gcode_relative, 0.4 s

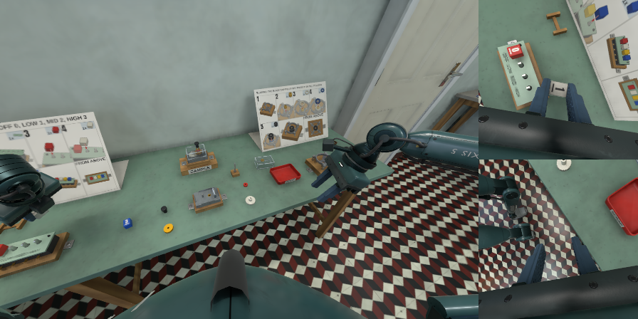R 401 -253 128, 2 40 -92, 100 -7 -1, 42. L 369 537 120, 15 54 -83, 97 -25 1, 26. Base. Camera 114 -3 510, 75 -3 -66, -4 -100 0

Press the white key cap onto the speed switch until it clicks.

T2 G91 G1 X-34.5 Y31.5 Z-4.4 A-0.1 B0.1 C16.6 S13.5
